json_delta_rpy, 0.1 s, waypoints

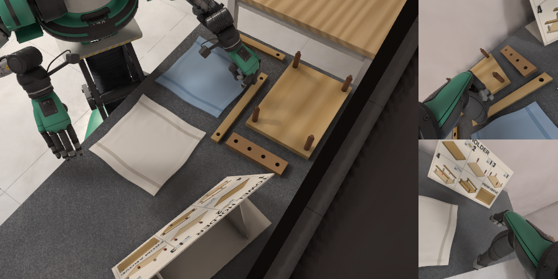R 456 -198 213, 0 0 -100, 100 0 0, 96, tips 15 -12 123, 21 106 124, 4 106 125, -13 107 122, -28 104 102. L 452 332 118, 0 0 -100, -89 -47 0, 0, tips 21 -44 80, 18 -48 124, 6 -43 74, -10 -40 66, -22 -38 60. Base. Camera 1093 -113 1077, -46 23 -86, 46 89 0

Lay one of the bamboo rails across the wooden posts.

{"right": {"position": {"x": -0.2, "y": -0.1, "z": 0.5}}, "left": {"position": {"x": 0.1, "y": 0.1, "z": 0.0}, "rotation": {"roll": -0.1, "pitch": -0.1, "yaw": -0.5}, "thumb": {"thumb_x": -0.5, "thumb_y": 1.0, "thumb_z": 10.0}, "index": {"index_x": -1.0, "index_y": -10.5, "index_z": 2.5}, "middle": {"middle_x": -0.5, "middle_y": -0.5, "middle_z": 6.5}, "ring": {"ring_x": 0.0, "ring_y": 0.0, "ring_z": -0.1}, "little": {"little_x": 0.1, "little_y": 0.0, "little_z": -0.1}}, "base": {"forward": 0.2, "left": 0.1, "turn_left": 0.0}}
